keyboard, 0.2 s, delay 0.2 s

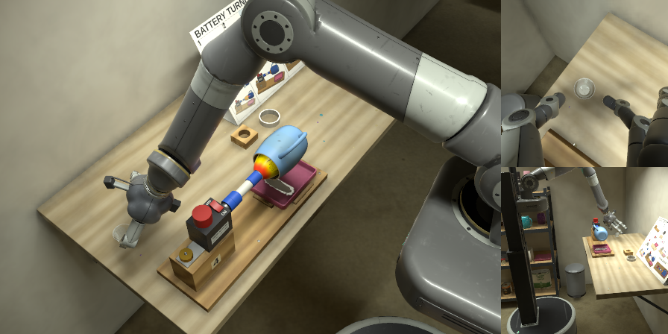R -308 977 650, -50 87 6, 12 0 99, 68, tips 0 -47 176, 30 125 157, 0 44 178, -30 125 157. Base. Camera 1056, -2 77 64, 100 3 0

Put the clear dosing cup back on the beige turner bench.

> d2 r34 z30
